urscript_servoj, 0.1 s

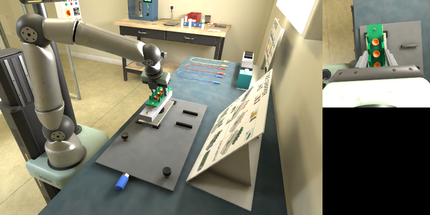R joints -43 -2 -13 112 28 59 107, 364 293 109, -1 47 -88, 100 1 0, 50. Torso joints 318. Camera 662 -438 529, -31 78 -54, 92 38 2
servoj([-0.7488, -0.0377, -0.2219, 1.9462, 0.4933, 1.0325, 1.8707])
rq_move(140)
set_torso([0.318])

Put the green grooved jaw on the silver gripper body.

servoj([-0.7487, -0.0371, -0.2219, 1.9483, 0.4943, 1.0302, 1.8691])
rq_move(117)
